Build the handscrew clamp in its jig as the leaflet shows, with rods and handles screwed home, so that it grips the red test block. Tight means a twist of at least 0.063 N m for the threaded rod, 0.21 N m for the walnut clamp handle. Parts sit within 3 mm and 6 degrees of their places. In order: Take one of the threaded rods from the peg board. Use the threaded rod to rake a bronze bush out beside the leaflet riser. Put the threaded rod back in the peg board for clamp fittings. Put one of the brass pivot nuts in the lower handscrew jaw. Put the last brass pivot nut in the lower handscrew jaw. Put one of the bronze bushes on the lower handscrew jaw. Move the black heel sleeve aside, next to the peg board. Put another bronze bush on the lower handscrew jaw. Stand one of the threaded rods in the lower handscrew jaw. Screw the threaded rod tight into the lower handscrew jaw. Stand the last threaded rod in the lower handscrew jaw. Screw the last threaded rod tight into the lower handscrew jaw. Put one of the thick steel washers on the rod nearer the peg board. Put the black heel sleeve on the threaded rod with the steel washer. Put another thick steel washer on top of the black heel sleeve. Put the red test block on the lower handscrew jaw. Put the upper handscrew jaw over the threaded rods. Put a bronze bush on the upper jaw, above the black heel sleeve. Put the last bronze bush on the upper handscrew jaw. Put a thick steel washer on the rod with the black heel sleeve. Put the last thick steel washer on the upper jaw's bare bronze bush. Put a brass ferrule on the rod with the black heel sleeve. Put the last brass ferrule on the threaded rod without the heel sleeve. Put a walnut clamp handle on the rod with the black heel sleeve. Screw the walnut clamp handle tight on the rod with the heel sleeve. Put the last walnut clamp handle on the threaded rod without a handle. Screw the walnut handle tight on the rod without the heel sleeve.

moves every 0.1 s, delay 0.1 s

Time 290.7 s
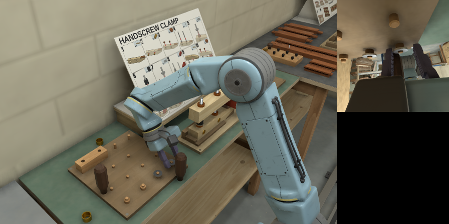C535 R504663412538586467566500575037e545577391

hold
hold
hold
hold
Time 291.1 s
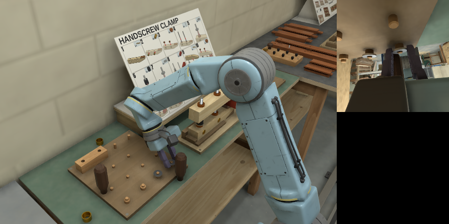C535 R504663412538586467566500575025e545577392

hold
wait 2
R501487502500499500500
R503474505500496500500
R509466515500488500500
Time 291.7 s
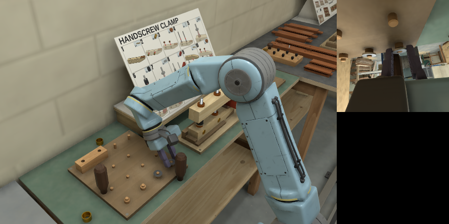C535 R505659413538586468564500576025e547575390

R514465526500480500500
R516464531500476500500
R517465531500476500500
R517467532500479499500
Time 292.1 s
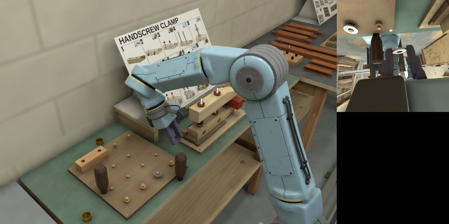C535 R511644424546587481539500592025e552573388

R517469533500483499500
R518472534500490500500
R520473535500496500500
R521475537
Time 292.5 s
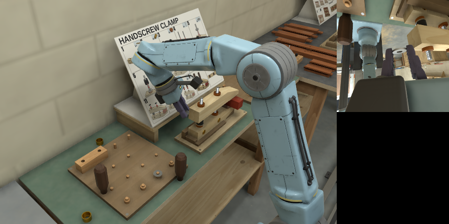C535 R518632437549587490520500598025e554572389

R519479535
R516488528
R511498519
R505502510
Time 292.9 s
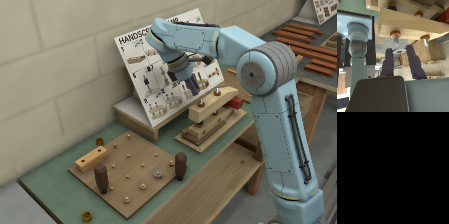C535 R526623451549586490519500598025e555574394

hold
hold
hold
R505505489
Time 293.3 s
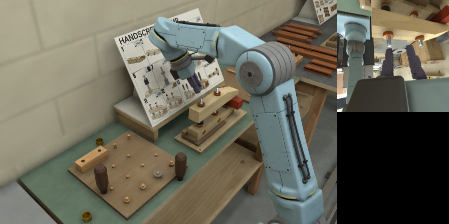C535 R528623454550586490519500598025e555575395

R510509479
R508508484
R502507495
R499508500
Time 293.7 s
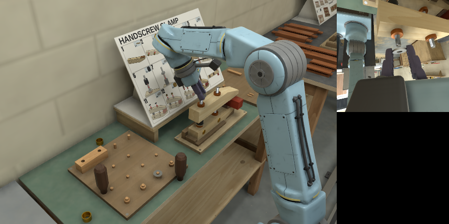C535 R530627448550586491519500598025e558572391

R500508500
R500506500
hold
hold
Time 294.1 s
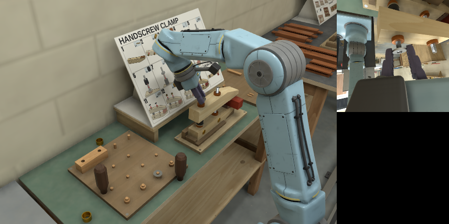C535 R530629448550586491519500598025e558572391

R500500500
R500501500
R500506500
R500510500
R500510500e502501505
R500507500
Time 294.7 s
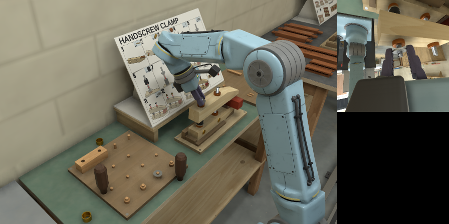C535 R530632448550586490519500598025e558572391

R500504500
R500502500
hold
R500502500499500500500
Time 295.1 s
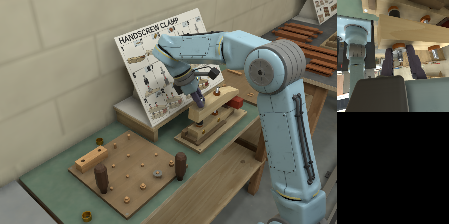C535 R530633448550586491519499598025e559572392

hold
R500502500499500500514
R500502500499500500506
hold
hold
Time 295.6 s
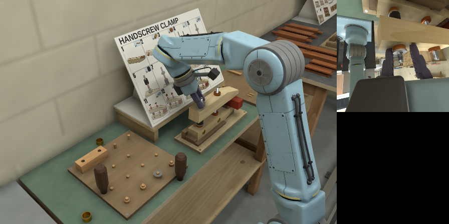C535 R530634448550586490519500598031e558573393

R500501500500500500506
R500501498
R499498497
R498483495
R495468490
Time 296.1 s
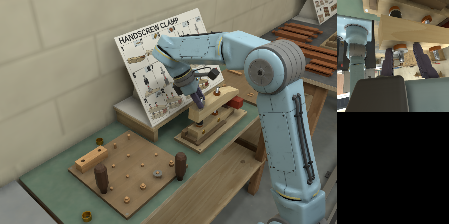C535 R530633447550586490519500598037e559572391

R486471478
R478483468500502500500
R476498467500506500500
R478510470500510500500
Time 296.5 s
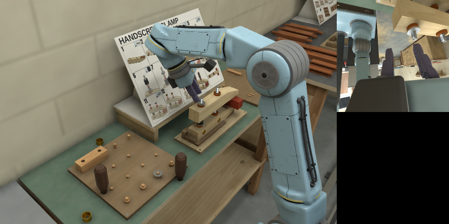C535 R524622438550586490521500598037e558571387

R477519471500512500500
R475523469500512500500
R475525469499512500500
R476526471499513500500
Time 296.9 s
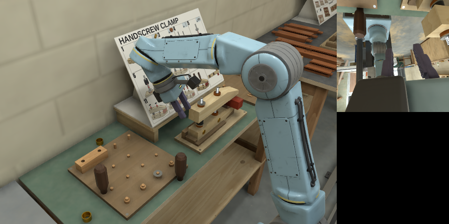C535 R514629425547586482536499593037e555571385

R475529470500513500500
R474532467500513501500
R475532468500512501500
R477532472500512501500
